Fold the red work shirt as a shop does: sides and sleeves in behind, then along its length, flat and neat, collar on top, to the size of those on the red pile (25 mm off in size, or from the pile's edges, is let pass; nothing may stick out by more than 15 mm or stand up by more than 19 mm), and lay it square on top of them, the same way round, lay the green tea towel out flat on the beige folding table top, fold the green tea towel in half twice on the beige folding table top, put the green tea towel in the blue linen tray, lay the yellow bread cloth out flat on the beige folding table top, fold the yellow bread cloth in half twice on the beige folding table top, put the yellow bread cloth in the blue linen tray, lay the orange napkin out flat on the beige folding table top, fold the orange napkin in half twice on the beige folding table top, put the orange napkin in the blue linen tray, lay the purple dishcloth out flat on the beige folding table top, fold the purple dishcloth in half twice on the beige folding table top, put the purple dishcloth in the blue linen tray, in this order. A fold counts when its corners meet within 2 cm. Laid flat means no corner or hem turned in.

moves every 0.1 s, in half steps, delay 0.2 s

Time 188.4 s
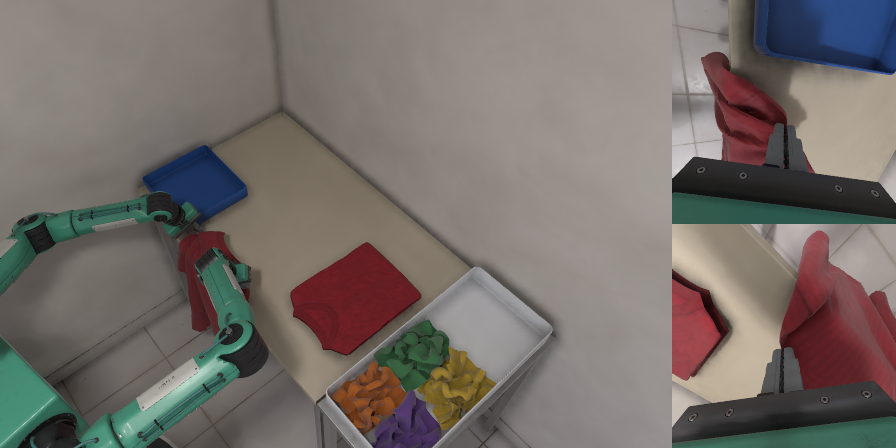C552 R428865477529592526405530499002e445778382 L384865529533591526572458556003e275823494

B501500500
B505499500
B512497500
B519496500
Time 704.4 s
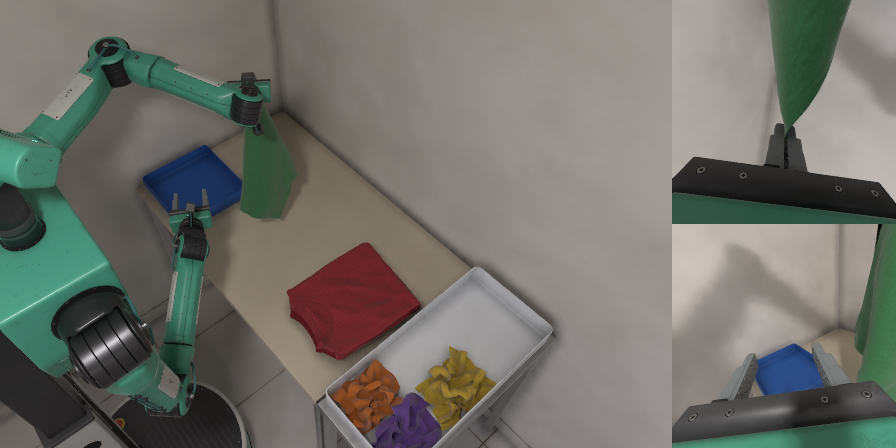C552 R389803518480510597598500520070e395824375 L439735564492531595400500492002e357709544

L528496484 B492513500
L527496488 B492513500
L529498488 B492513500
L527498488 B492513500
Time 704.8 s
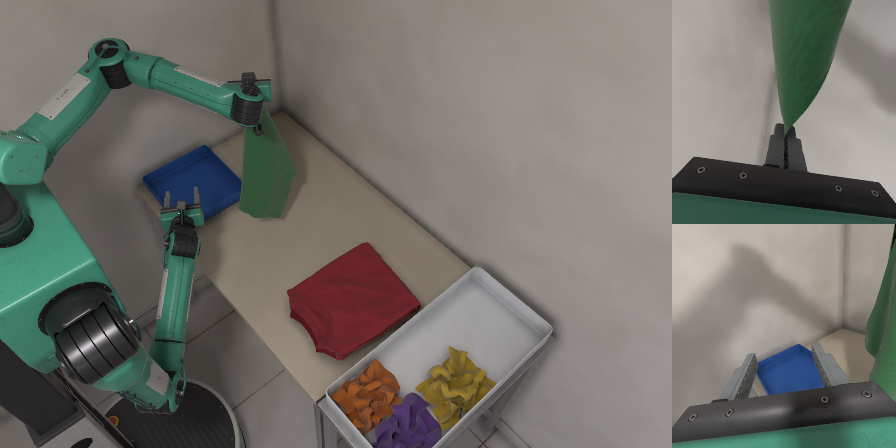C552 R384803519480510597598500520070e390824376 L439736564491531595400500491002e357709543

L524496487 B493511500
L524496487 B493511499
L526498486 B493511499
L523498489 B493511500
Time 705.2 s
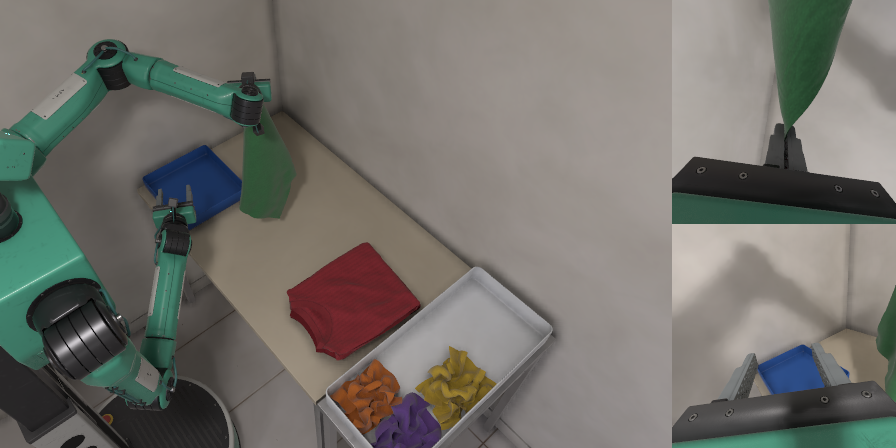C552 R378803521480510597598500520070e384824378 L439735564491531595400500491002e356710542

L519496489 B494510500
L517498492 B494509500
L519498489 B494509500
L519498489 B495509500
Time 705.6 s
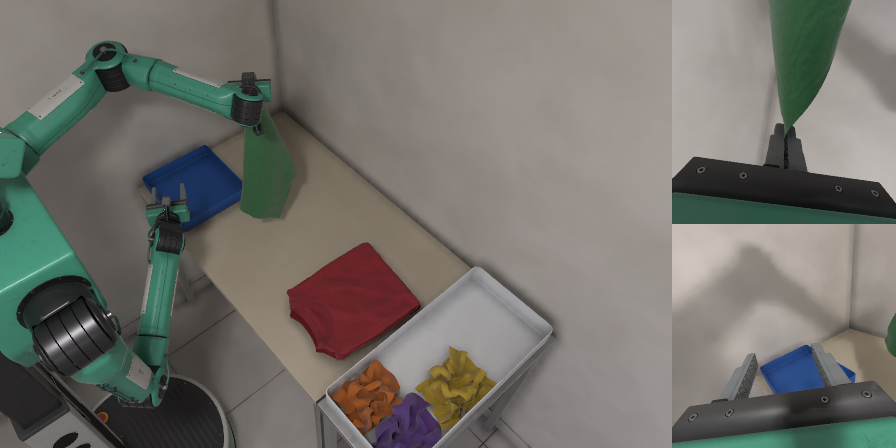C552 R373803523480510598598500520070e378824380 L439735564492531595400500491002e356710541

L517496490 B495508500
L515498492 B495507500
L513498492 B496507500
L511496490 B497506500
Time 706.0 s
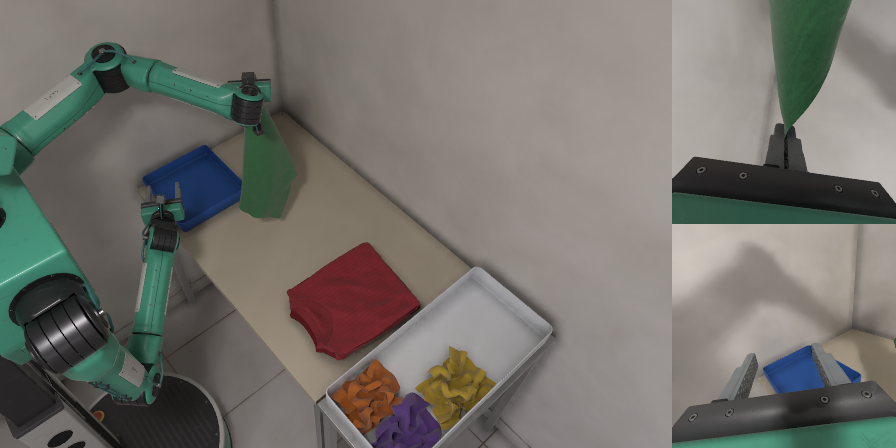C552 R369803524480510598598500520070e375824381 L439736564491531595400499491002e355710540

L511498492 B497505500
L511498492 B497505500
L509498493 B497505499
L505496495 B497504499
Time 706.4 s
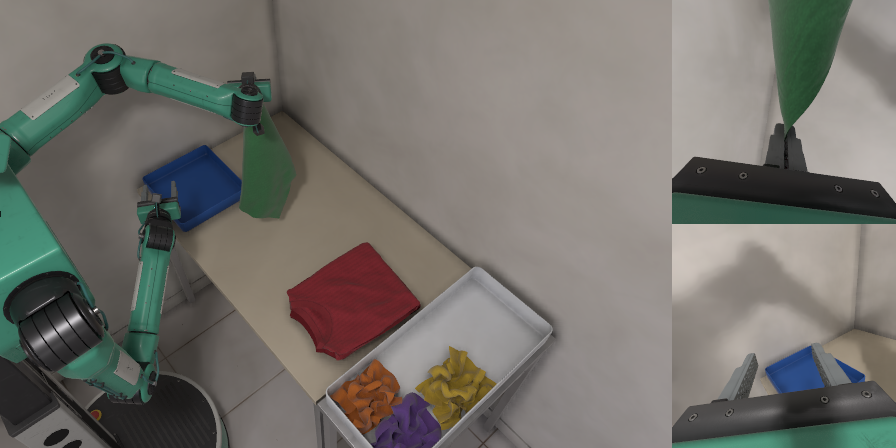C552 R367803525480510598598500520070e372824382 L439736564491531595400499491002e355711539

L503496495
L503496494 B499502500
hold
L503500495
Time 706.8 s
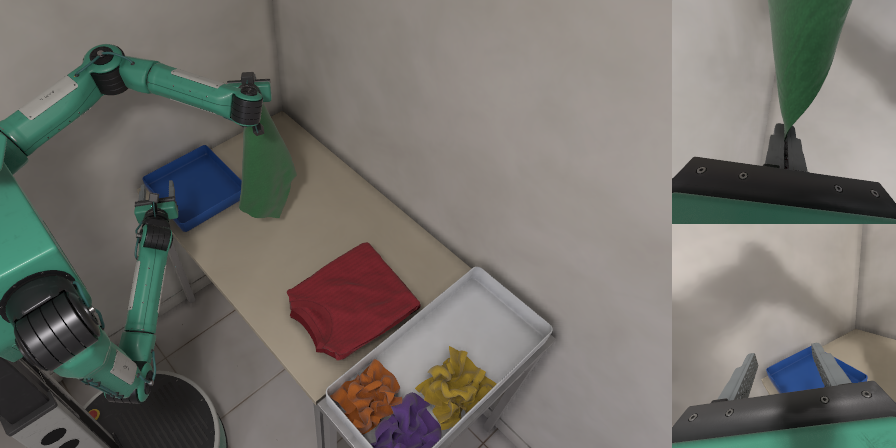C552 R365803525480510598598500520070e370824383 L439735564492531595400500491002e355711538

hold
hold
hold
hold
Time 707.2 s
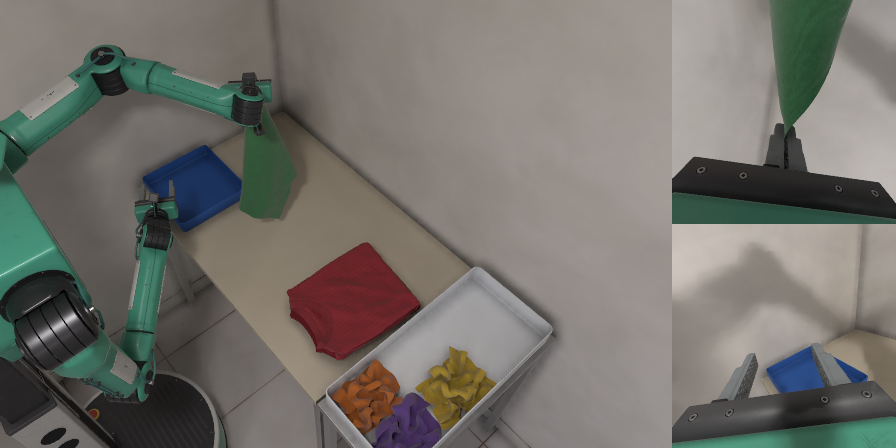C552 R365803526480510598598500520070e370824383 L440736564492531595400499492002e355711538

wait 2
R503498495 L499498494500502500500
R507498491 L501498492500506500500e498486498
R514498484 L502496488498512500500e490472501
R521498479498500500500 L504496483498518500500e484466504
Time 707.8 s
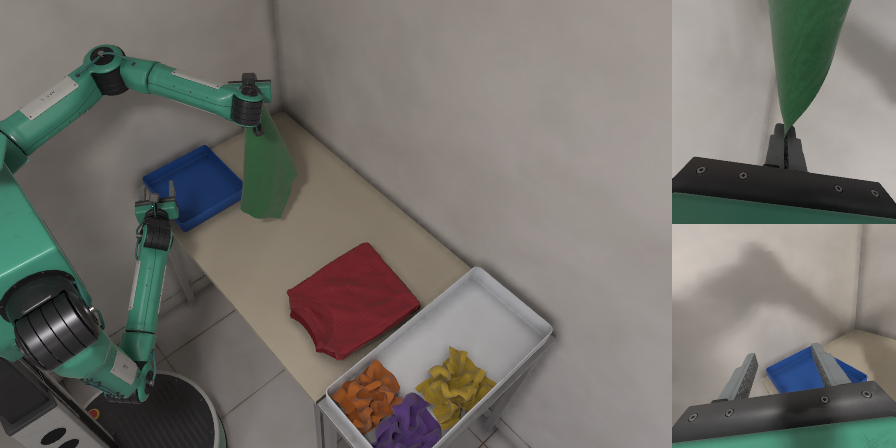C552 R366803525480510598598500520070e371824382 L440736563494531595400499494002e354709538

R529498474 L505496479496524501500e479464507
R532500471498500498500 L507498479496528503500e477462507
R534500471 L509498477494528503500e475462507
R536498471498500500500 L509498477494528501500
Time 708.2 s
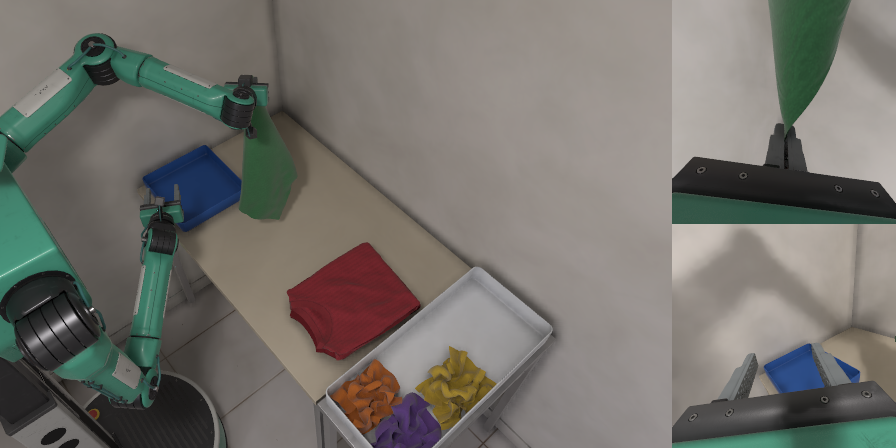C552 R371803521480511597598500520070e374825379 L441736560506533594400499507002e351704539

R536500471 L509498477496530501500
R534498471498498498500 L507498479496530503500
R534498471 L507498479496530503500
R534498471498500498500 L507496479496530501500
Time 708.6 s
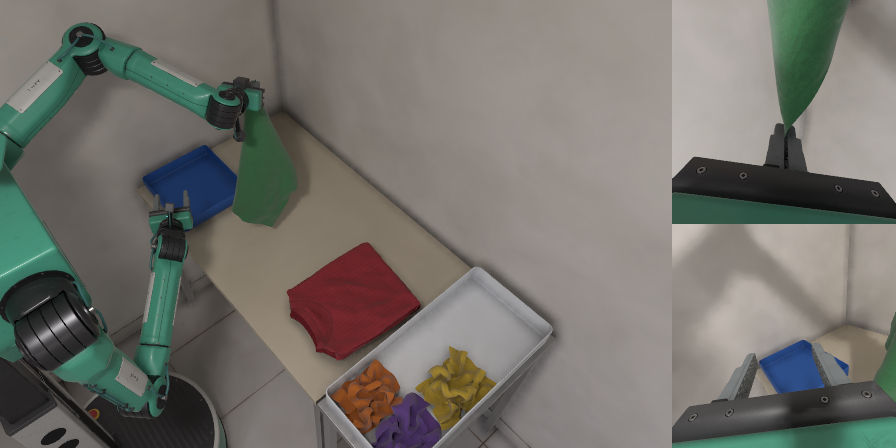C552 R378803515480512597598500520070e380825374 L443736556526536590404498528002e346698542

R532498471498500500500 L509496477496530501500
R532498471498500500500 L507496477496530501500e472494514
R534500471498500500500 L507498477496530501500
R534498471498500498500 L509498479496530503500
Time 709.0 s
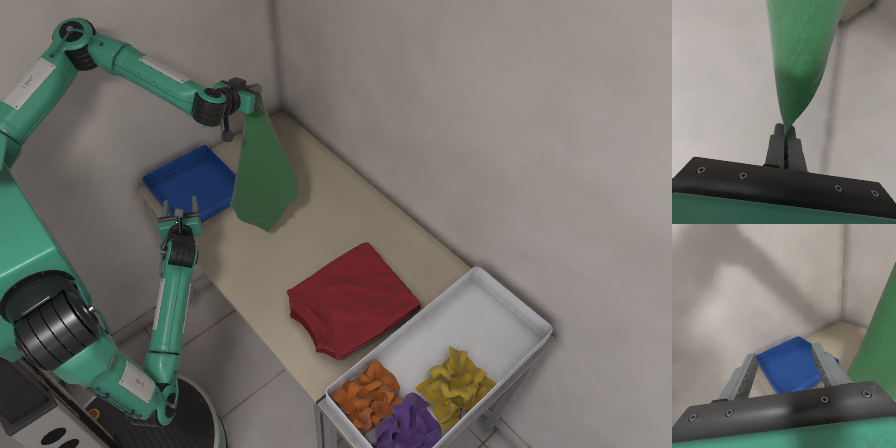C552 R387803509480515597598500520070e389824367 L445735551545539580413498550002e337697546

R534500471 L509498479496528503500
R534500471498500500500 L509498477496528501500
R536500471498500500500 L507498477494530501500
R538498469 L507498475496530503500
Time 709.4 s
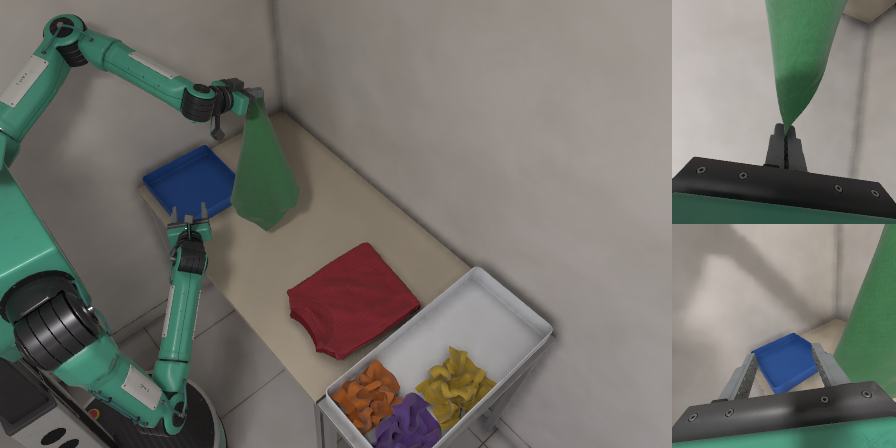C552 R393803504480516597598500520070e394823363 L447735548558542570424499565002e333697549

R542500468498498498500 L504498473496530503500
R548502467 L506500469498530502500e477500509
R552504467 L506498469499530504500
R554506466500498500500 L505498465499530506500e483510508
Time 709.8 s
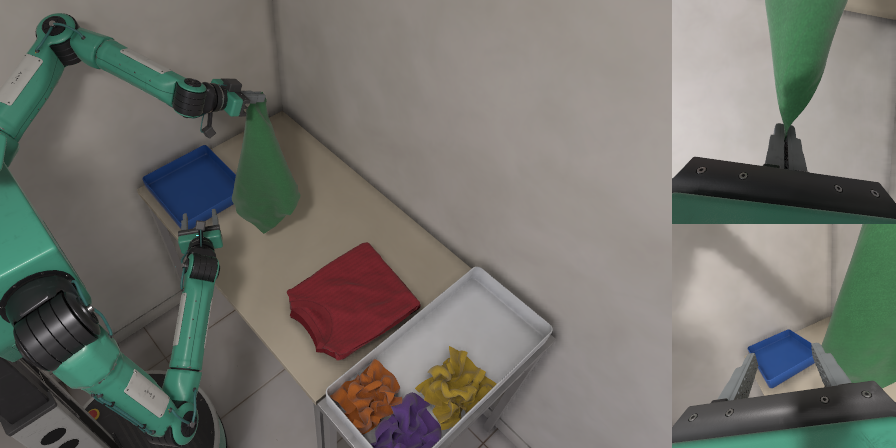C552 R402803498479518596598500521070e402820357 L449736543571544554439500579002e327698552

R554504466498498500500e562466463 L505496465499530504500
R554504466498498500500 L506498467497530505500
R554504466 L506498467497530505500
R554506468500498500500 L503498465499528504500
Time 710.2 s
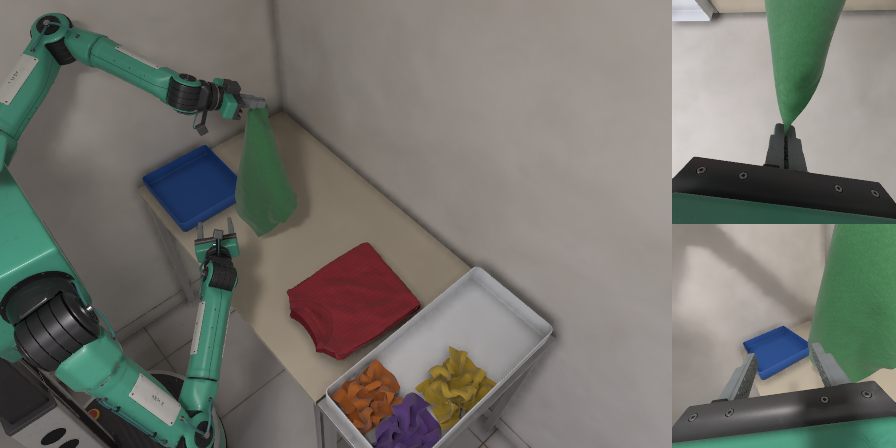C552 R413805491478519596597500522070e413815349 L451735536579547538458499591002e323699553

R554504468500498498500 L503496465499528504500
R554504468498498498500 L503498465499530506500
R554504466 L506498467499530506500
R554506466500498500500 L504498467499530504500
